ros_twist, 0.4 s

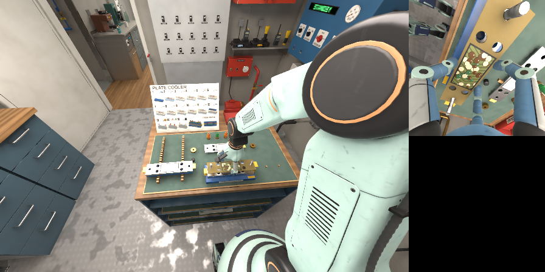R 373 50 94, 0 0 -100, 100 1 0, 69, tips 0 -47 147, 34 22 146, -34 22 147. Base. Head -5 49. Camera 46 204 680, 66 -5 -75, -8 -100 0

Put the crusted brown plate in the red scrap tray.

twist: {linear: {x: 0.000, y: 0.000, z: 0.027}, angular: {x: 0.00, y: 0.00, z: 0.00}}
gripper: {position: 0.054}
thumb: {thumb_x: 0.000, thumb_y: 0.000, thumb_z: 0.000}
index: {index_x: 0.000, index_y: 0.000, index_z: 0.000}
middle: {middle_x: 0.000, middle_y: 0.000, middle_z: 0.000}
cmd_vel: {linear: {x: 0.000, y: 0.000}, angular: {z: 0.000}}
head: {pan: 0.00, tilt: 0.00}
